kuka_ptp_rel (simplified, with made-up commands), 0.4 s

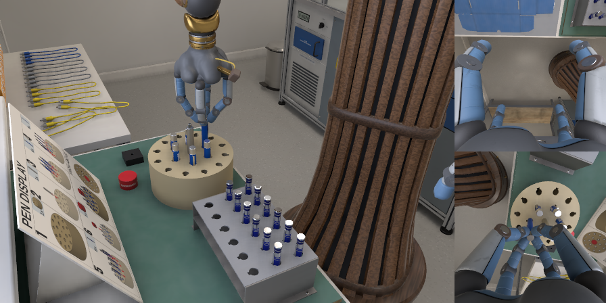R joints 76 84 -95 133 82 -91 120, 492 -343 999, 0 0 -100, 44 -90 0, 11, tips 0 -15 178, 16 0 178, 1 15 179, -15 0 178. L joints 52 101 -87 98 101 -91 148, 701 293 1149, 0 0 -100, 20 -98 0, 195, tips 0 110 179, 110 0 179, 0 -110 179, -110 0 179. Torso joints 358. Camera 1229 142 1482, -72 -41 -56, -50 87 1

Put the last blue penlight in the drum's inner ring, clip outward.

R: PTP_REL {A1 0.07, A2 -1.90, A3 -4.32, A4 -0.85, A5 -4.30, A6 2.02, A7 -0.33}
R: GRIP(0.0)
L: PTP_REL {A1 0.01, A2 0.09, A3 0.10, A4 -0.04, A5 0.11, A6 -0.08, A7 -0.02}
SET_torso({t1 -1.5})
